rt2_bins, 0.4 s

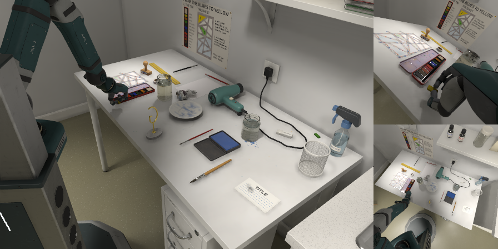R 469 -224 23, 17 14 -98, 67 -74 1, 1, tips 18 34 107, 19 56 109, 7 44 67. Base. Camera -684 -463 717, 81 -5 -58, -6 -100 1

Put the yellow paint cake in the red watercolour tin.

0 183 83 137 134 121 111 255 128 128 128 128 128 128 128 128 128 128 128 128
